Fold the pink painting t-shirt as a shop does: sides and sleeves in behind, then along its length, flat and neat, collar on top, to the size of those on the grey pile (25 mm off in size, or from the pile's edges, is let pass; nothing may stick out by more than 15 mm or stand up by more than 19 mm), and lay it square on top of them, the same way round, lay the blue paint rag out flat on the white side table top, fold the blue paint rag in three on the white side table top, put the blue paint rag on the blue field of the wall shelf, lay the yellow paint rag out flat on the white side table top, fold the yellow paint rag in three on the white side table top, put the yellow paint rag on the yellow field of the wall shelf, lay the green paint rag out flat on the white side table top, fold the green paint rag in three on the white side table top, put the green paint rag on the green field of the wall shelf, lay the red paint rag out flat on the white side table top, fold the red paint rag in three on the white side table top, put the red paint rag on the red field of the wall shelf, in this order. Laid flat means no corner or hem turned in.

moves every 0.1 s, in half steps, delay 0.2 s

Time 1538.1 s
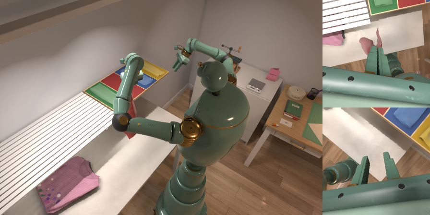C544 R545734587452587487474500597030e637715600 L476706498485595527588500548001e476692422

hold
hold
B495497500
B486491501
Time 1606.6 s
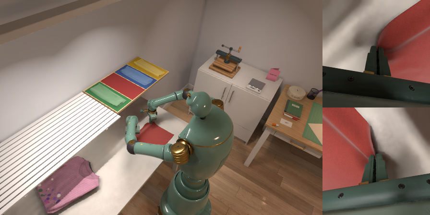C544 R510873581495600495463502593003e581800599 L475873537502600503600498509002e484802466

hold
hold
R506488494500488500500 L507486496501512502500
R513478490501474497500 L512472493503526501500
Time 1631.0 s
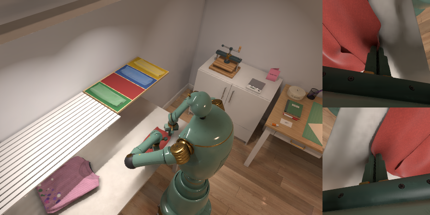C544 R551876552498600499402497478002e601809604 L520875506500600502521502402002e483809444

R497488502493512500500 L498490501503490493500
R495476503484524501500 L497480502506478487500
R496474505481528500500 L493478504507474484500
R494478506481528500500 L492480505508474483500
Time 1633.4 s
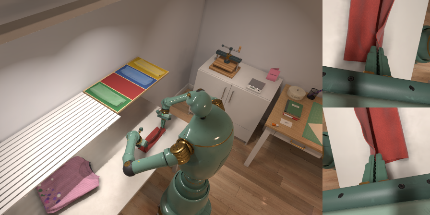C544 R534867564491584447421527556002e608806608 L503867516547584525578473444002e482806432

R489518509492500484500 L489514505488500489500
R490518506492500484500 L490514504488500489500
R492518505492500484500 L490516504487500487500
R492518505493500485500 L493516504490500487500
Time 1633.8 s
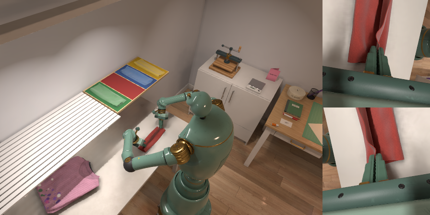C544 R531871565501581442425539553002e601807605 L500870517555582518575462446002e482807438

L497510502493500493500
R500502500
R503500501500500500500
hold
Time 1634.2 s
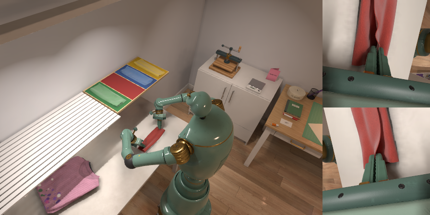C544 R530874566507578438428547551002e595809602 L499873518561578513571452449002e483809444

hold
hold
R501494502502500499515 L498494497500500500515
R500490507502500499527 L493492497499500503526
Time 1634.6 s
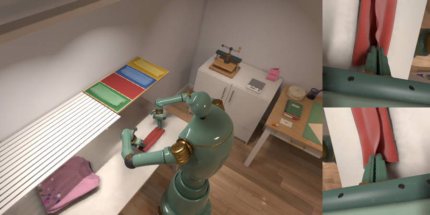C544 R530874566507578438428547551002e595809602 L499873518561578513572453449002e483809444

R497490511511508498500 L490494499496492509500
R497496514520518497500 L487498498490482518500
R496500517524522497500 L483500496488478522500
R496502519525522494500 L481502496488478522500
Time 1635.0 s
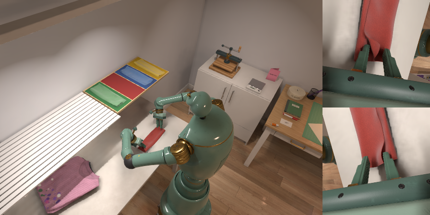C544 R529873568506582442431545557029e595808603 L497872518556581513576455453028e482808443

R493504523525522494500 L476506496488480522500
R493504526524520497500 L475504497489480521500
R494504528526520496500 L474504495489478521500
R492504529526522496500 L471504495488478522500
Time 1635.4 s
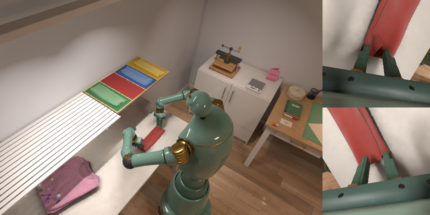C544 R528874573500592460445534577029e597803606 L492873517538592513590466473028e480803441

R491504524526520496500 L472504494488480522500
R495500522526520496504 L476500496488480522505
R498484515523522495500 L483484496488478522500
R499468510523522495517 L492468498488478522519
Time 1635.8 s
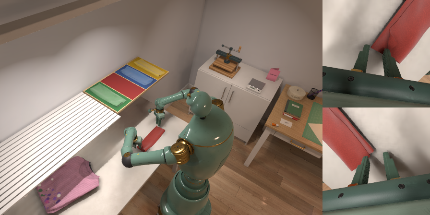C544 R526874579498597476458521588029e595801606 L486874516523597510597479488028e479801441

R503472501517526497500 L500472496492476514500
R507482493509530499500 L507484493497472507500
R510488489504532500500 L510488494498468504500
R510488489503534501500 L512490493499468503500e495484496
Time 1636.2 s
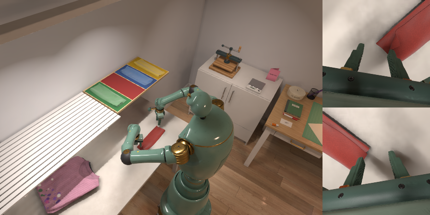C544 R527869580498600491476508597050e594796607 L485869515509599506599491508049e478796443

R510488489503534501500 L510490494499470503500
R511488488503534501500 L510488494499468503500
R511488488504534500500 L510488494499468503500
R511486488504532500500 L512488493499470503500
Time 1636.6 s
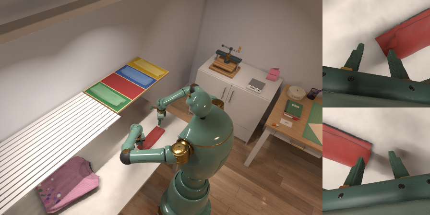C544 R529867577495600495505505600050e595793609 L488867514504600507594494535049e477792441

R511486488503532501500 L512490493498468504500
R513488490503534501500 L510490494498468504500
R511490491504534500500 L510488494499470503500
R510488489504532500500 L510488494499470503500
